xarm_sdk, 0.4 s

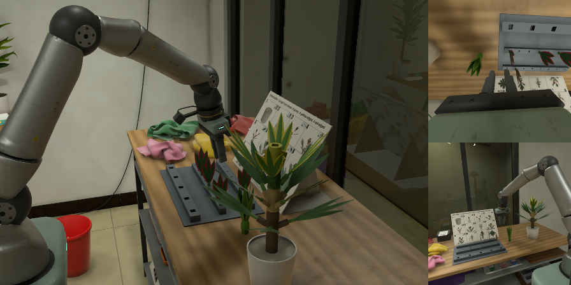R 570 184 210, 19 3 -98, -12 99 1, 20. Base. Camera 230 -918 703, 26 89 -37, 96 -29 -2
arm.set_servo_cartesian([569.5, 183.7, 209.7, 179.6, 11.3, -173.0])
arm.set_gripper_position(156)
base.move(0.0, 0.0, 0.0)

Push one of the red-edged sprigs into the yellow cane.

arm.set_servo_cartesian([562.8, 225.9, 148.8, 179.8, 14.4, -178.7])
base.move(0.0, -0.2, 0.0)
